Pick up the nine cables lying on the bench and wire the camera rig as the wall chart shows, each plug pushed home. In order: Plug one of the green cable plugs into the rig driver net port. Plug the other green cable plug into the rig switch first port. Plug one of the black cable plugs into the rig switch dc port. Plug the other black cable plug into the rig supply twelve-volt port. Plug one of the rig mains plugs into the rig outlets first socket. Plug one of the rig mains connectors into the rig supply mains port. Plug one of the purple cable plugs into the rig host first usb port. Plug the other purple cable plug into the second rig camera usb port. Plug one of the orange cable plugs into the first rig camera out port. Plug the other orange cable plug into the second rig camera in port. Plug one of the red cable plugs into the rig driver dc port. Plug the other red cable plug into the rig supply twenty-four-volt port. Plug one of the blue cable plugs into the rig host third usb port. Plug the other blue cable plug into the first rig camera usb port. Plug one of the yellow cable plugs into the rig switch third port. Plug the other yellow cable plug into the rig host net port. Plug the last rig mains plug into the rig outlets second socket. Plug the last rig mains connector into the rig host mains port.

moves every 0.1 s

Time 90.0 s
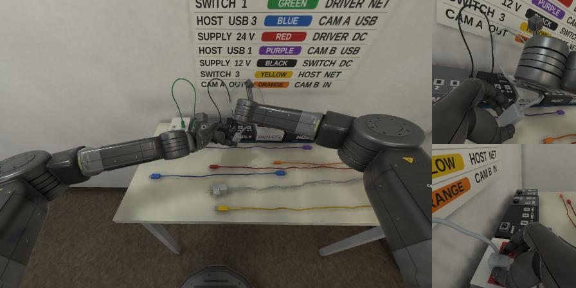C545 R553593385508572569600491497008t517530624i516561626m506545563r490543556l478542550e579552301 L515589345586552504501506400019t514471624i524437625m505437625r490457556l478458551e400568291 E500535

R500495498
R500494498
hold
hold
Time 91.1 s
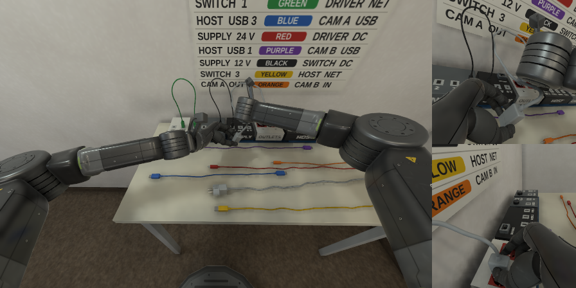C545 R553592385508572569600491498008t516530624i516561626m506545563r490543556l478542550e579551300 L515589345586552504501506400019t515471624i524437625m505437625r490457556l478458551e400568291 E500535

R501499500500498500500
R501499500
hold
hold
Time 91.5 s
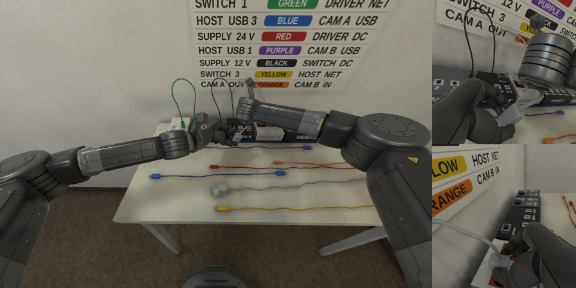C545 R554592386507572569600491499008t516530624i516561626m506545563r490543556l478542550e580551300 L515589345586552504501506400019t515471624i524436625m505437625r490457556l478458551e400568291 E500535

hold
Lm500510496
hold
R499499499501501500500
hold
R498499499
hold
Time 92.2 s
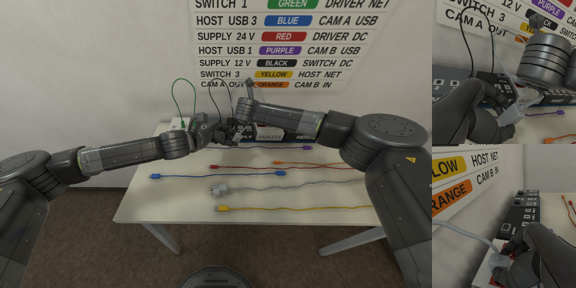C545 R553592386508572569600491498008t516530624i516561626m506545563r490543556l478542550e579551300 L515589345586552504501506400019t515471624i524436625m505437625r490457556l478458551e400568291 E500535

R499498498500501501500
hold
hold
R500499499
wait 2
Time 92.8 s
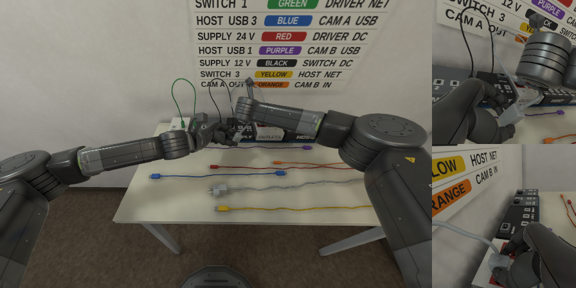C545 R553592385508572569600492497008t516530624i516561626m506545563r490543556l478542550e579551301 L515589345586552504501506400019t515471624i524436625m505437625r490457556l478458551e400568291 E500535

R500500499501499500500
R501501499t501521493i504476490
R501504499
R501505500e499500500
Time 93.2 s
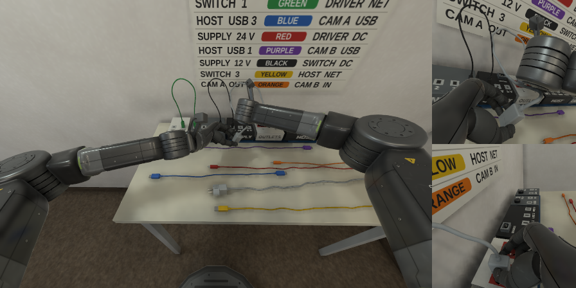C545 R553593386507571570600492498008t515530624i517561626m506545563r490543556l478542550e580552300 L515589345586552504501506400019t515471624i524437625m505437625r490457556l478458551e400568291 E500535

R500505499
R501506499
hold
hold
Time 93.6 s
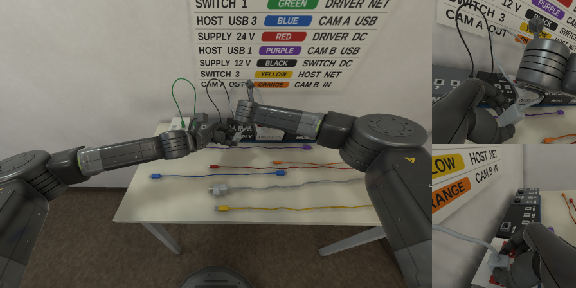C544 R553594386507571570600492498008t516530624i518561626m506545563r490543556l478542550e580552301 L515589345586552504501506400019t515471624i524437625m505437625r490457556l478458551e400568292 E500535

Rt503521493
hold
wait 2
R500504500495499501500
R500503500491499501500
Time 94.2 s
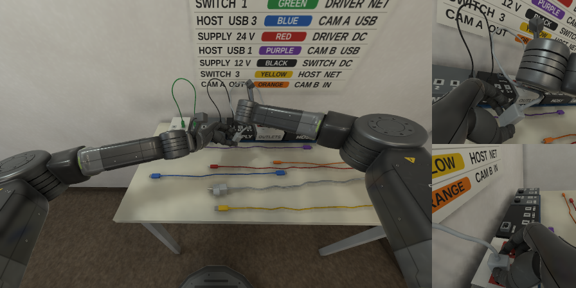C545 R553594386507572570600492499008t516530624i518561626m506545563r490543556l478542550e580551301 L515589345586552504501506400019t515471624i524436625m505437625r490457556l478458551e400568292 E500535

R500502501488500502500
R500501501487500501500
R500499500489500501500
R499498499492500501500
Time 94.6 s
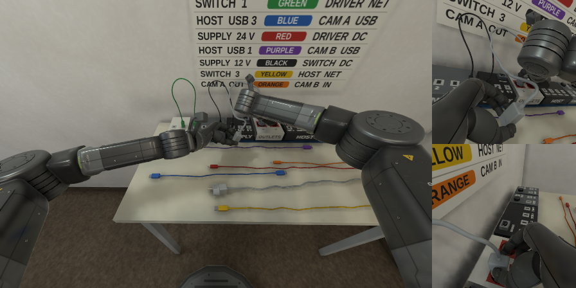C545 R553593386505581558600493500008t516530624i518561626m506545563r490543556l478542550e577550301 L515589345586552504501505400019t517471624i524436625m505437625r490457556l478458551e400568291 E500535

R500497499
R499496498
R499496498t504522493
hold
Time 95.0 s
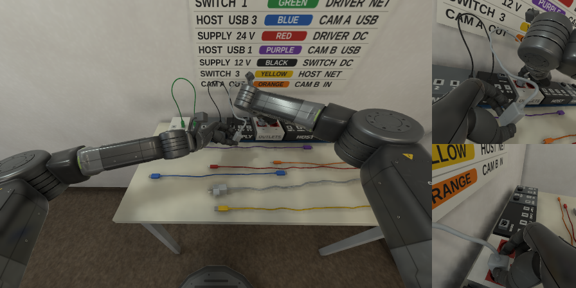C545 R553593385505583555600494500008t516530624i518561626m506545563r490543556l478542550e576549301 L515589345586552504501505400019t517471624i524436625m505437625r490457556l478458551e400568291 E500535

hold
Lt502477492i498512496m500509497
hold
hold
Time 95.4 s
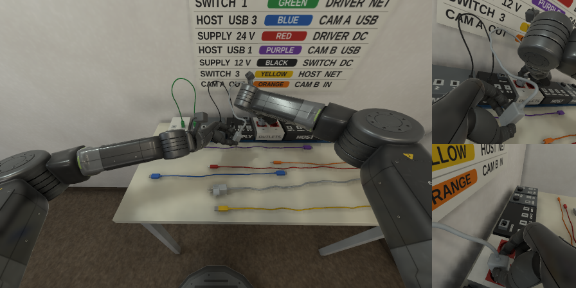C545 R553592386505583555600494500008t516530624i517561626m506545563r490543556l478542550e576549301 L515588345586552504501505400019t516471624i523436625m506437625r490457556l478458551e400568291 E500535

hold
R501498499501501500500
R501498499503501501500
R501499499505502502500
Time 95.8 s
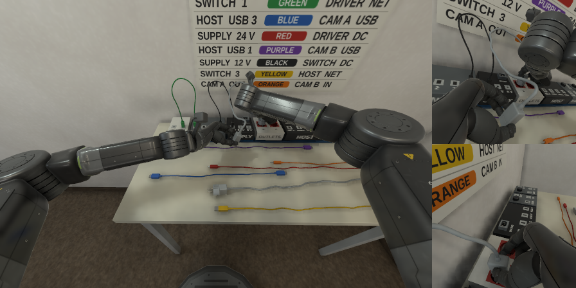C545 R553592386505582557600495499008t516530624i517561626m506545563r490543556l478542550e576549301 L515589345586552504501505400019t516471624i523436625m506437625r490457556l478458551e400568291 E500535

R501499499506503503500
R502499500506503503500 Lt501477492
R501499500505502502500
hold
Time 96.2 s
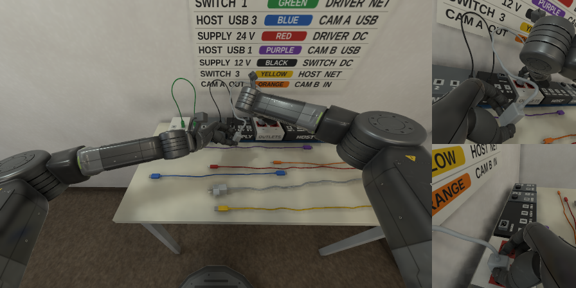C545 R553592386504578563600499495008t516530624i517561626m506545563r490543556l478542550e578550301 L515589345586552504501505400019t516471624i523436625m506437625r490457556l478458551e400568291 E500535

R500499499501501500500
hold
Rt505522493
hold
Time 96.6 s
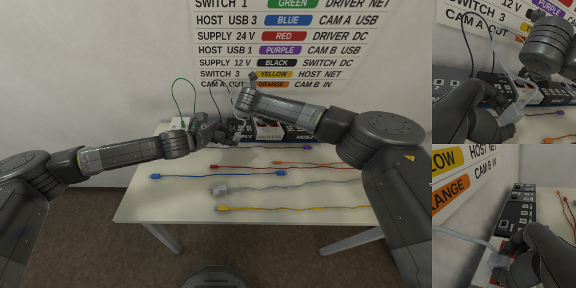C545 R554592386505578563600498495008t517530624i517561626m506545563r490543556l478542550e578550301 L515589345586552504501505400019t515471624i523436625m506437625r490457556l478458551e400568291 E500535

hold
hold
hold
R499499497
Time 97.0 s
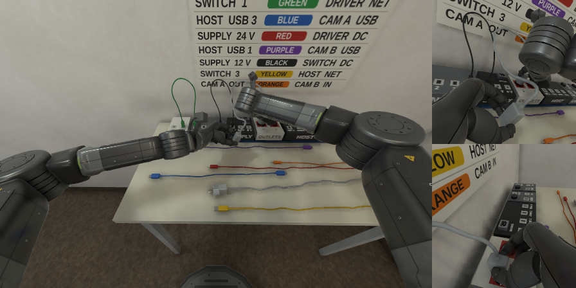C545 R554592386505578563600498495008t518530624i517560626m506545563r490543556l478542550e577550301 L515589345586552504501505400019t515471624i523436625m506437625r490457556l478458551e400568291 E500535

R499499496
R499500496
R499500497
hold
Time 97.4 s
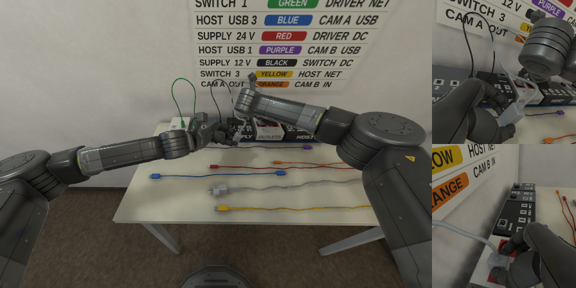C545 R553593385505578563600498495008t518530624i517560626m506545563r490543556l478542550e578551301 L515589345586552504501505400019t515471624i523436625m506437625r490457556l478458551e400568291 E500535

hold
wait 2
R501499498 Lt501477492i499511497
R501500498
R501502498
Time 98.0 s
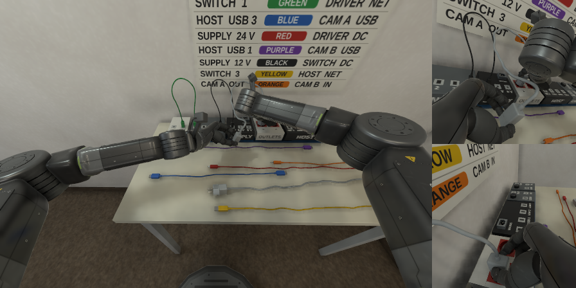C545 R553593385505578563600498495008t518530624i517560626m506545563r490543556l478542550e578551301 L515589345586552504501505400019t515470624i523436625m506437625r490457556l478458551e400568291 E500535

R500503498e499499500
R500503498
R500503499t501522492
R500504500
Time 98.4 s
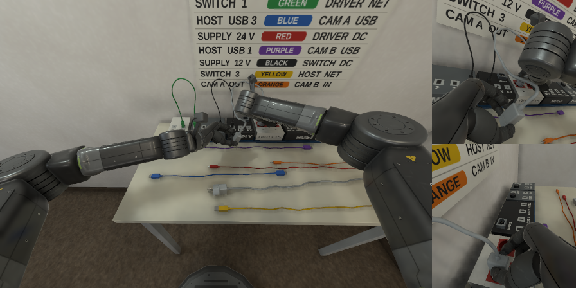C545 R553594385505577563600498494008t519530624i517560626m506545563r490543556l478542550e578550301 L515589345586552504501505400019t515470624i523436625m506437625r490457556l478458551e400568291 E500535

R500504500
hold
hold
R500503499499499500500
R501502499499498500500
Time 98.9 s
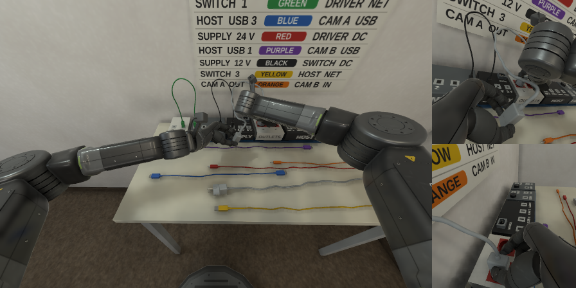C545 R553594385504577563600498495008t519530624i517561626m506545563r490543556l478542550e578551301 L515589345586552504501505400019t515470624i523436625m506437625r490457556l478458551e400568291 E500535

R502501500499497501500
R502501500500497501500
R502502500500497500500
R501502499500497500500t500521493
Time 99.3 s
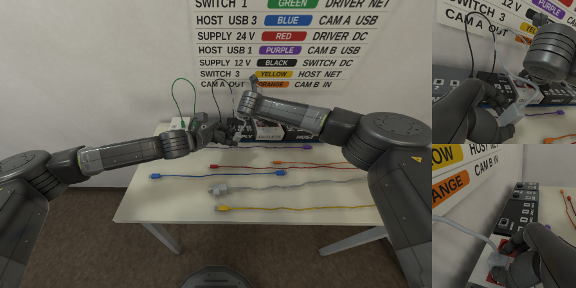C545 R554594385502577563600499499008t519530624i517561626m506545563r490543556l478542550e580550300 L515589345586552504501505400019t515470624i523436625m506437625r490457556l478458551e400568291 E500535

R501502499
R501503498
R501501499500499500500
R501502499
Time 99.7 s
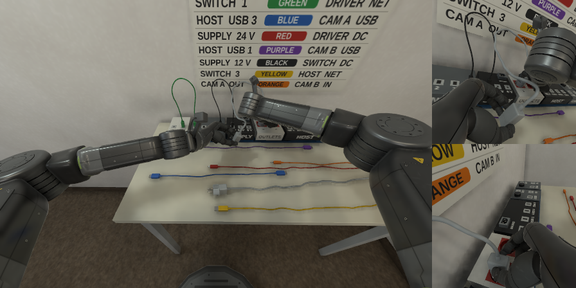C545 R554595385500578563600499501008t518530624i517561626m506545563r490543556l478542550e581551300 L515588345586552504501505400019t515470624i523436625m506437625r490457556l478458551e400568291 E500535

hold
hold
hold
R500503499t501529489i504470485
R500504498500500499500t502530488i505469484
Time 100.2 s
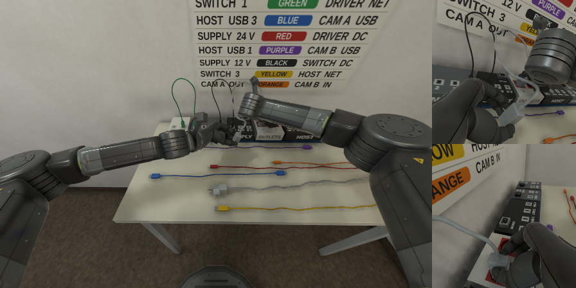C545 R554595385500577563600499501008t518530624i517560626m506545563r490543556l478542550e582551300 L515589345586552504501505400019t515470624i523436625m506437625r490457556l478458551e400568291 E500535

R499507498t502531488i505468484
R499510497500500499500t502531487i506469484
R499512498500501499500
R499511498 Lm500510495
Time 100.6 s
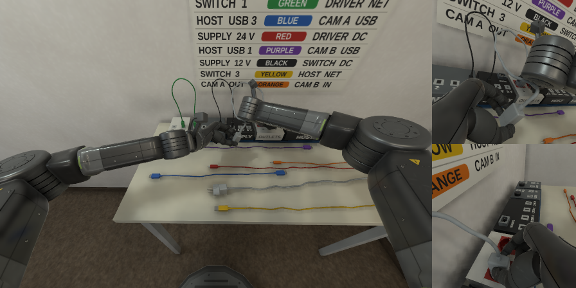C545 R554597385502576564600497501007t518530624i516560625m506545563r490543556l478542550e581552300 L515589345586552504501505400019t515470624i523436625m506437625r490457556l478458551e400568291 E500535

R499512498500500499500
R500514498499500498500
R500517498499500498500
R500518498
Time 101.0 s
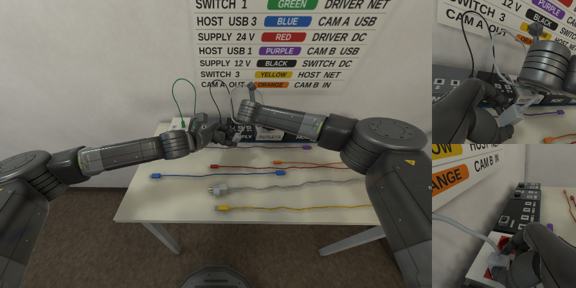C544 R554598386503575566600495501007t519530624i516560625m506545563r490543556l478542550e581553301 L515589345586552504501505400019t512470624i523437625m506436625r490457556l478458551e400568292 E500535

R499519498 Lt505478492m500512495
R500520499498500500500
Lt507477493
hold
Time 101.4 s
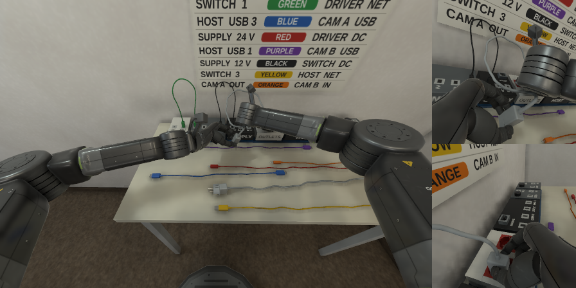C544 R554599386503574567600495501007t520530624i516560625m506545563r490543556l478542550e581555301 L515589346586552504501505400019t511471624i523437625m507436625r490457556l478458551e400568292 E500535

R500516498
Lt508477492i499509497
hold
hold
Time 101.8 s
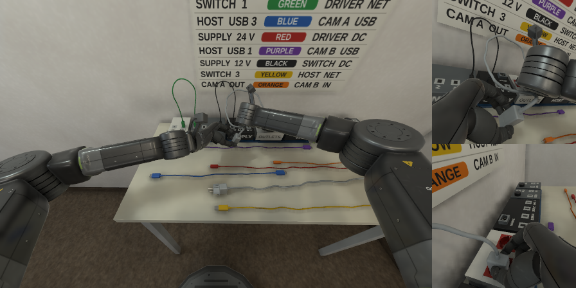C544 R554599386503574567600495501007t520530624i516560625m506545563r490543556l478542550e581555301 L515589346586552504501505400019t512471624i524438625m507436625r490457556l478458551e400568292 E500535

Lt509477492
hold
hold
hold
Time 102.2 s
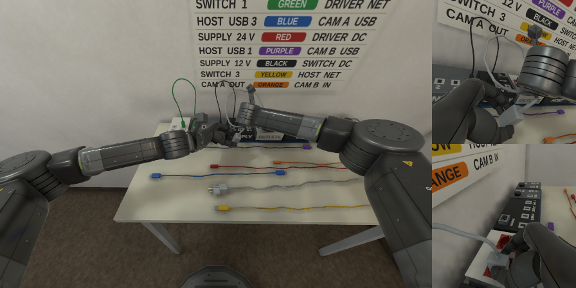C544 R554599386503574567600495501007t520530624i516560625m506545563r490543556l478542550e581555301 L515589345586552504501505400019t513471624i524437625m507436625r490457556l478458551e400568292 E500535

hold
hold
Lt509476492
hold
hold
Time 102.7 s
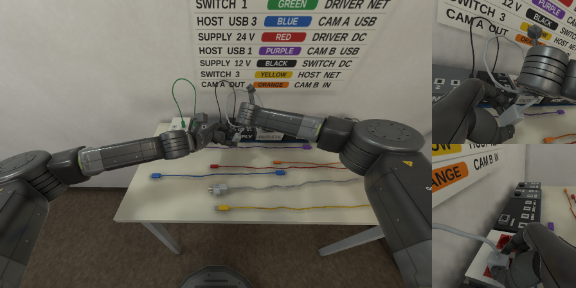C544 R554599386503574567600495501007t520530624i516560625m506545563r490543556l478542550e581555301 L515589345586552504501505400019t514471624i524437625m507436625r490457556l478458551e400568292 E500535

hold
hold
hold
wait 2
Lt509476492
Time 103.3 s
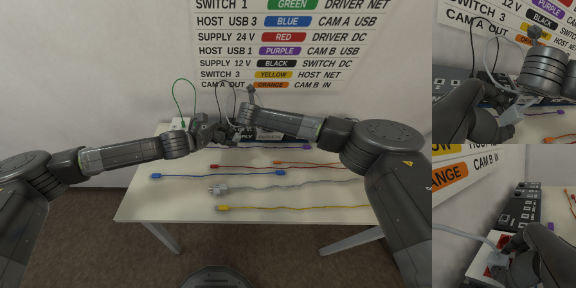C544 R554599386503574567600495501007t520530624i516560625m506545563r490543556l478542550e581555301 L515589345586552504501506400019t514471624i524437625m507437625r490457556l478458551e400568292 E500535

hold
hold
hold
hold
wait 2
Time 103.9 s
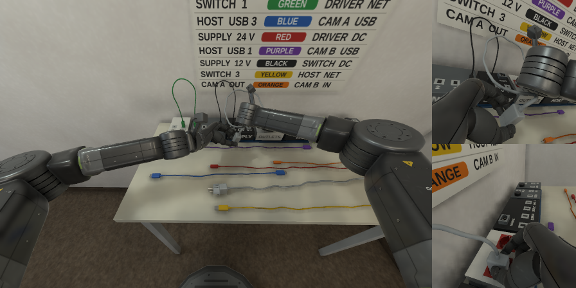C544 R554599386503574567600495501007t520530624i516560625m506545563r490543556l478542550e581555301 L515589345586552504501506400019t515471624i524437625m507437625r490457556l478458551e400568292 E500535

hold
R500513499t499524492i504476490
R500510499t499508498i501491498
R500506498t500499500i500501500
R501502498t500499500e499496500
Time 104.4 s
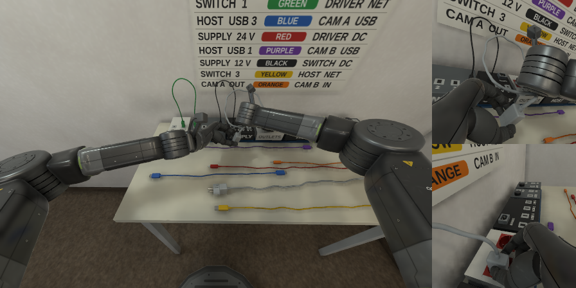C545 R554599385503575566600495501009t521529624i516561626m506545563r490543556l478542550e581554301 L515589345586552504501505400019t516471625i524437625m507437625r490457556l478458551e400568292 E500535

R501498498t499498500i500502500
R501496497i500503500
R500491494t499496500i500507500m500500502r500499501l500499501
R499486491t497489500i500512500m500501504r500499502l501497503
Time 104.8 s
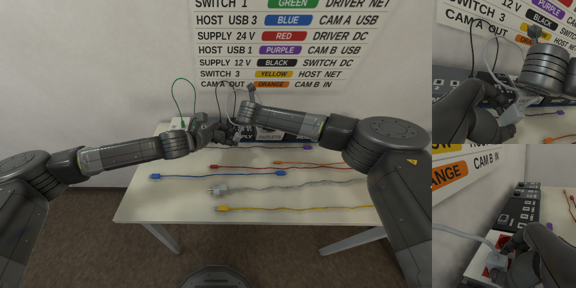C545 R554598384503576565600495501014t520526624i516565625m506545563r490543556l478542551e581552300 L515588345586551504501506400019t516471625i524437625m507437625r490457556l478458551e400568291 E500535

R499479488t495489500i499510500m500499505r500498506l500499504
R499474487t496495500m500500506r500499504l501498504
R498464486m500499505r500497504l501499505
R497458485t499502500m500499505r500499505l501499504e505479496 L500500499499500500500t502476491i498512496m498509496
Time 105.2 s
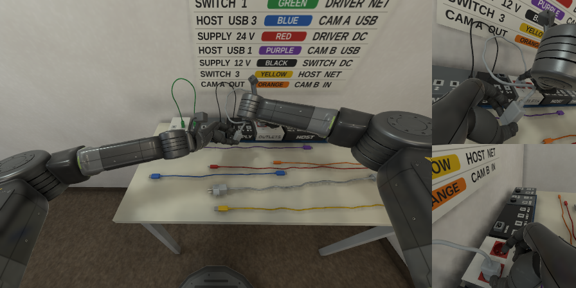C545 R553589379503576565600495501027t516517624i515575625m506545570r490541561l479539556e584548299 L515588345586551504501506400019t521471625i524435626m507439624r490457556l478458551e400568291 E500535

R498457484500498500500m500499504l500500504e508476494
R500464483500495499500r500501503l500500502 Lt500477492m499508497
R502477479500489499500
R503487476500484500500r500500501
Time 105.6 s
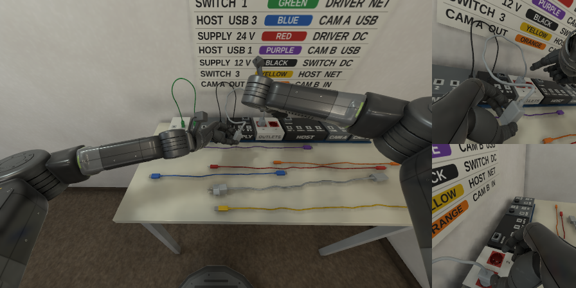C545 R553575373499576565600494508025t515519624i515575625m506544574r490540565l478539559e590540295 L515588345586551503501505400019t520470624i523435625m505438625r490457556l478458551e400568291 E500535

R504494474500480500500
R503495474500479500500 Lt500478492
R503496473500479500500e537499473
R503497473499479500500e536501471
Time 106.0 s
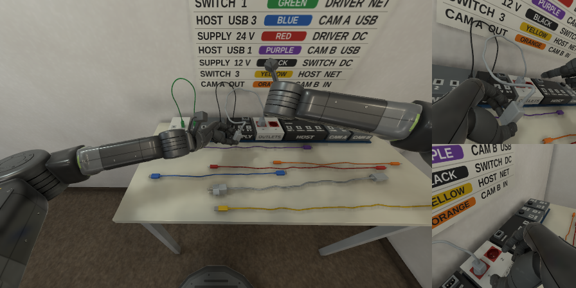C545 R553573363482576563594494534025t515519624i515575625m506544574r490540566l478539559e604540286 L515588345586551503501505400019t519470624i523435625m506438625r490457556l478458551e400568291 E500535

R503498473499479500500e535503469 Lt499478492
R502497473500478500500e532504468
R501497473500479500500
R501497473500479500500
